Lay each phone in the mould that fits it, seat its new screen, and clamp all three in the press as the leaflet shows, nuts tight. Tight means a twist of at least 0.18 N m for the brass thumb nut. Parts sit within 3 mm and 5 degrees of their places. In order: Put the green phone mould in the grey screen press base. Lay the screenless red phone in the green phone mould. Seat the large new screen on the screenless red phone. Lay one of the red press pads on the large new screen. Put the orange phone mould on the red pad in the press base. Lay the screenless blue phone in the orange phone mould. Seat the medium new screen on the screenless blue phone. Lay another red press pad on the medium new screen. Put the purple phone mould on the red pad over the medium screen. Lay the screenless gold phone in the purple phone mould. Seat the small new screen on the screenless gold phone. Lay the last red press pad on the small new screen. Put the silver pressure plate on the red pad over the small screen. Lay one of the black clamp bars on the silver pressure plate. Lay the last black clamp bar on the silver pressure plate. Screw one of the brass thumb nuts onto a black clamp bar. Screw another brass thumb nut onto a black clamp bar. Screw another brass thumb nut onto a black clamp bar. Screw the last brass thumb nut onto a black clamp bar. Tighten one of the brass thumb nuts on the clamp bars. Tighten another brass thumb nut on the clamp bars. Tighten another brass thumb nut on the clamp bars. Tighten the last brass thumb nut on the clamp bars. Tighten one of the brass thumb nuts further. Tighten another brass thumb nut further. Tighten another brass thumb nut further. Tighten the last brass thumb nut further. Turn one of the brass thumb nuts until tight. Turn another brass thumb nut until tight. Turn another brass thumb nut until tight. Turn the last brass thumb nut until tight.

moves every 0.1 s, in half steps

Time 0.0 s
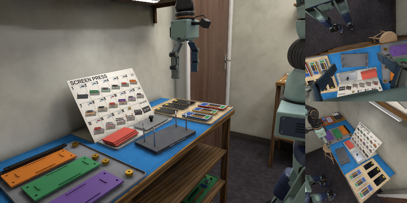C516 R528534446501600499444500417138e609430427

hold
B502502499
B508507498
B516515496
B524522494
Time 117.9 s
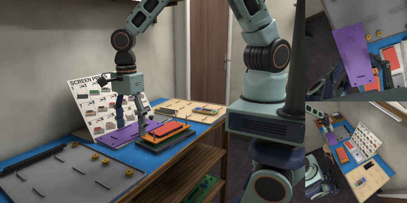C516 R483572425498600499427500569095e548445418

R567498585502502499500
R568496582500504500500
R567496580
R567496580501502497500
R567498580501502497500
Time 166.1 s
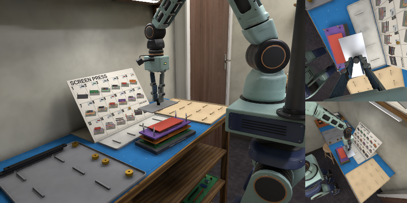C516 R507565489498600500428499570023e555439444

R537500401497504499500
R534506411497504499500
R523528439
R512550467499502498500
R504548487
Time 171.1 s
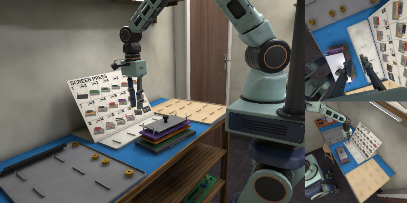C516 R482567479499600499429500570030e542447439

hold
hold
R500500500500498500500
B500502500
B500507500
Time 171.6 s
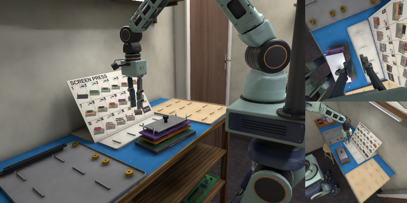C516 R482567479499600499428500569030e542446439

B500512500
B500516500
B500520500
B501524500
B501528499
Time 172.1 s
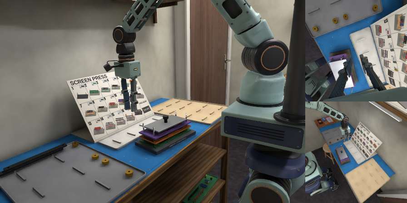C516 R477567472499600499428500569030e536446432

B501531499
B500533500
B500535500
B500536499
B501537499
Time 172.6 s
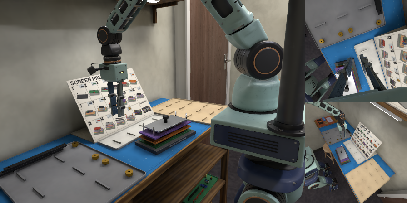C516 R464567456499600499428500570030e525446417

B501538500
B501537500
B500536500
B500534499
B501532499
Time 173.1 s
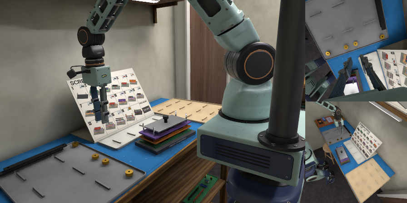C516 R452567441499600499428500570030e512446402

B501530500
B500526500
B500523500
B500518500
B500514500
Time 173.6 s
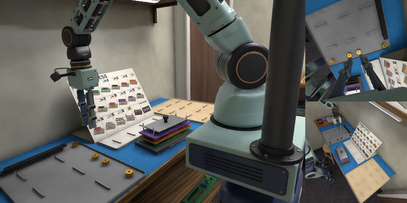C516 R444567431499600499428500570030e504446392

B500509500
B500505500
hold
hold
R498500501
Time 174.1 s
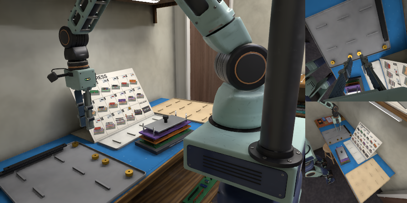C516 R443567430499600499428500570030e502446389

R488500504
R475502508
R452502515500498500500
R430500522
R415502527500496500500
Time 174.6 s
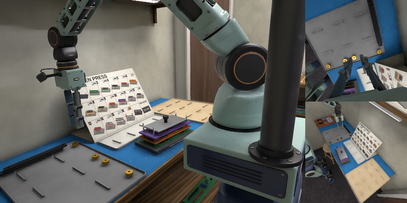C516 R431567433499600499428500569030e495452391

R405504530
R401504530500496500500
R402506527
R406518527501496502500
R413536528
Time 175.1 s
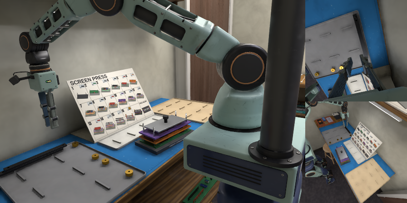C516 R405570441501600499425501566030e479473400

R430562522499496503500
R450582516499496503500
R471586510502496504500
R487576504
R496552500
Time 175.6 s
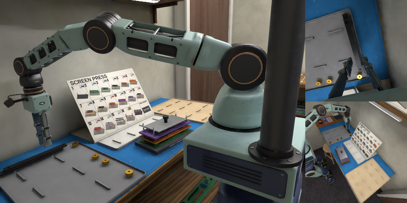C516 R396590444500600499423501564030e470495407

R498532501
R498514501
R500508500
hold
R499500498500498500500
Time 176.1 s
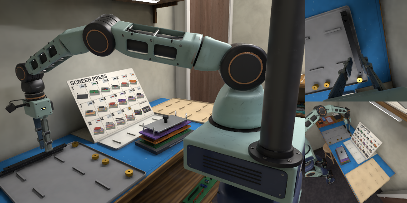C516 R396593444499600499423500564030e470497407

hold
R500500500
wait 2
R501506502498502501500
R501510502
R501512502500502500500
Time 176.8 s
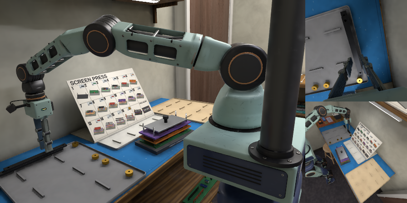C516 R396594444499600498423500564030e470498407

R500512500
R500512500
R500512500
hold
hold
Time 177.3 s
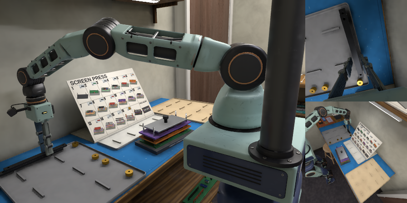C516 R396597444499600499424500565030e469499407

R500498500500500500470
hold
R500500500
hold
hold
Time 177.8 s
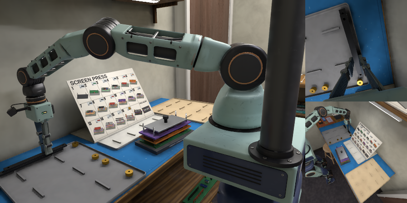C516 R396597444499600499424500565019e469499407

hold
R500488500
R501472502
R500446500
R503426501500502500500
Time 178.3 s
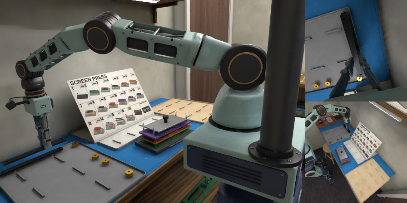C516 R396589444499600499424500565019e470495407

R515410504
R531404509500502500500
R556416519499504498500
R576436527499504498500
R589462531
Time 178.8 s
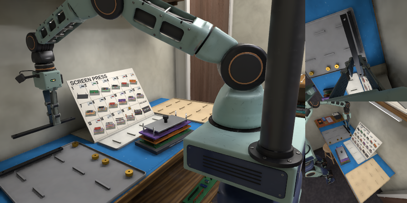C516 R407569448498600499425500567019e479474405

R597480532499502498500
R602492534
R602496534499502498500
R599498533499504498500
R599500533
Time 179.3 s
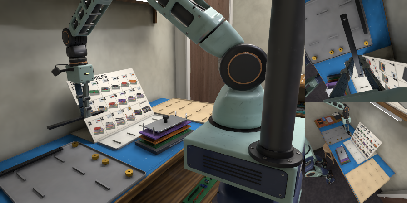C516 R437567458499600498427500569019e492457405

R601500532
R604500533500502500500
R601498532
R601496532499502498500
R600498530501504497500e536476504
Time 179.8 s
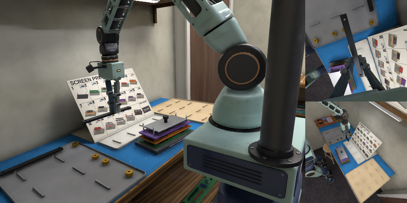C516 R461567466498600498428500569019e506447408

R599502528
R600502530
R602502534499502498500
R602500534
R601498532500502500500
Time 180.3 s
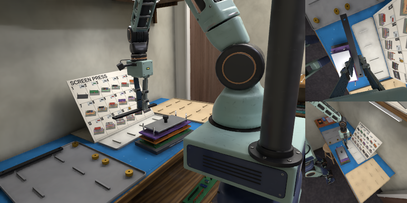C516 R491567475499600499430500571019e516442411

R602498534500504500500
R600504535
R585522527499502498500
R565536519
R538534510
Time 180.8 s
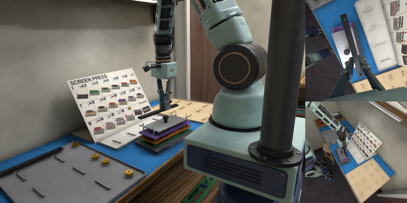C516 R514572482499600498431500573019e523441418

R513524504
R500514500
R498508501
hold
R500500500
hold
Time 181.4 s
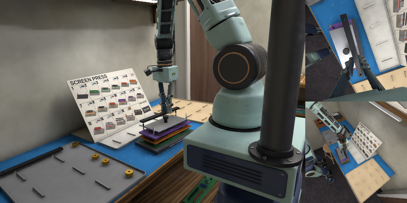C516 R514575482499600499431500572019e522442420

hold
hold
R498506501499502503500
R496512502496502504500
R497514504
R499512503
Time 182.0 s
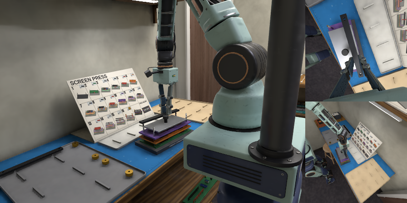C516 R514578483497600496432501573019e521444423

R501506502
hold
R499500503
hold
R498500501
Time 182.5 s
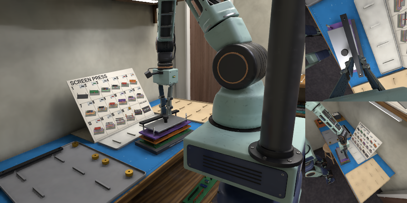C516 R514578483497600496431501573019e521444424

R497502499
R499502498
R501500497
R504500498
R504500500
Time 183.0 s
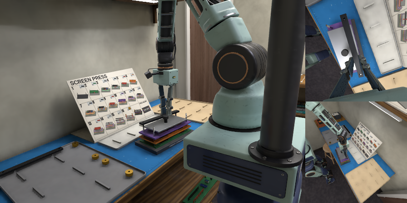C516 R514579483497600497432500573019e521444423

R502500504
hold
R499502503
hold
hold
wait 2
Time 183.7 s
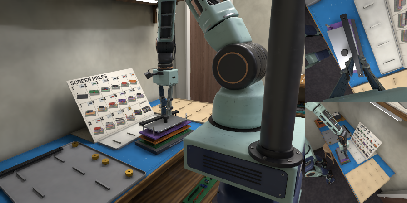C516 R514579483497600496431501573019e521444424

R500506500
R500512500
R500516500
R500514500
R500510500
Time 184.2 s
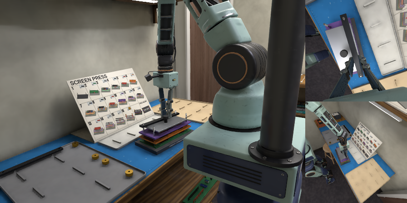C516 R514581483497600497431500573019e520445425

R500510500
hold
R500508500
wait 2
R500500500500500500500
hold
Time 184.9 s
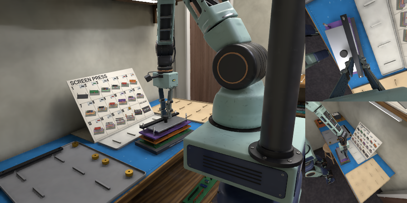C516 R514582483497600497431500573019e520446425

hold
hold
R500500500
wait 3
R500502500500500500514
R499504498500500500503
R499506498498502501500
R499504503
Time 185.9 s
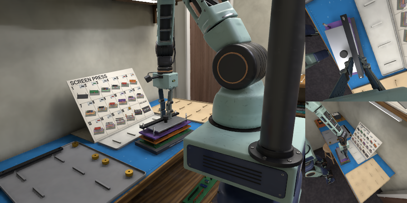C516 R514582483497600497432500573022e519446425

R496502506
R493502504
R495502498
R500502491
R507502487
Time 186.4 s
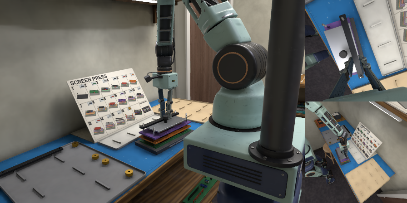C516 R514582483497600497432500573022e519446425

R510502493
R507502501500500500506
R504502503500500500500
R497502504
R495502503
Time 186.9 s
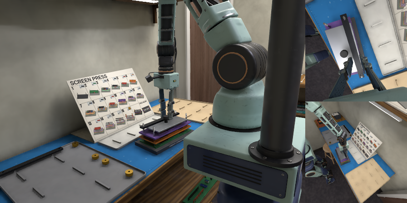C516 R514582482497600497432500573028e520446425

hold
hold
hold
hold
R498488501
R498472501500500500504
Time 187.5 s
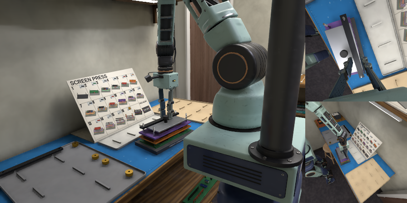C516 R514582483497600497432500573029e520445425

R498448501
R493432499500498500500
R469442491500498500497
R442462482500498500500
R417484472
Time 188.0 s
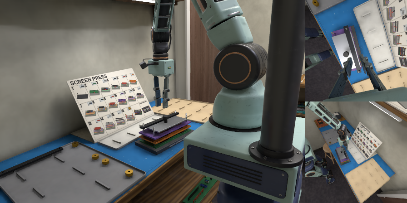C516 R507568481497600498431500572030e523440416

R402494466500498500500
R397500464500496500500
R397502464
R394502463500498500500
R394502462500498500500
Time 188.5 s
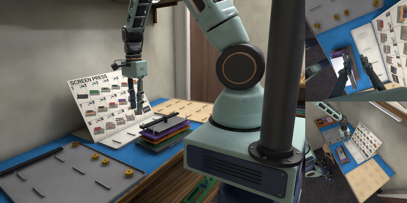C516 R480567472498600497429500571030e513443411

R394500462
R394500463500498500500
R394500463
R394502463501496502500
R398500466
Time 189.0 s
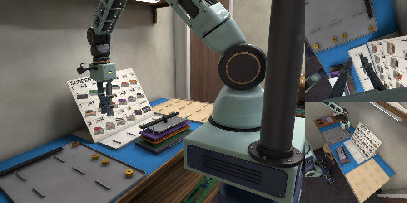C516 R454567462499600498428501570030e501450406

R396500467
R395502465500498500500
R395504465
R395500465501498502500
R395498465501496502500
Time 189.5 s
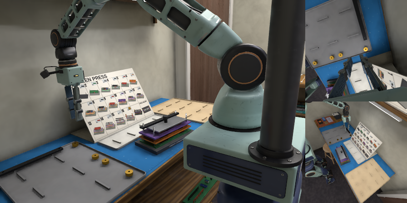C516 R423567452499600498427501568030e487463404

R394498463
R398504466
R402514471499498503500
R413530474501496502500
R443560484
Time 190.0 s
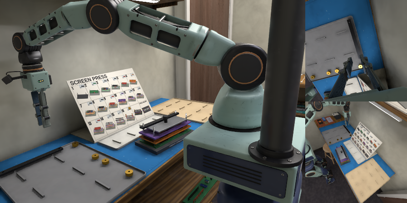C516 R399569444500600498425501566030e473486406

R474588493501498502500
R491596500499498503500
R496588502499498503500
R498560501
R502534499
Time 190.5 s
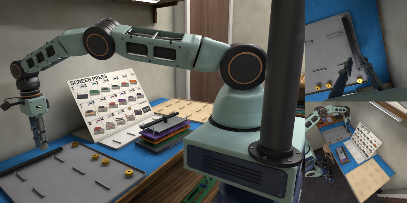C516 R393591442500600498424501565030e469500407

R502516499
R502510499
R499504498
hold
R500500500
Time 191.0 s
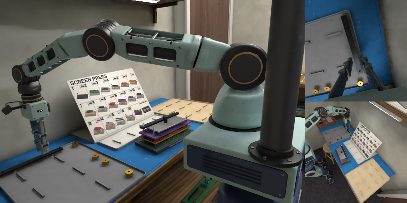C516 R393595442499600498424500565030e469500407

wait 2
R502506499500498500500
R502512499
R501516497
R501516497
R501514497
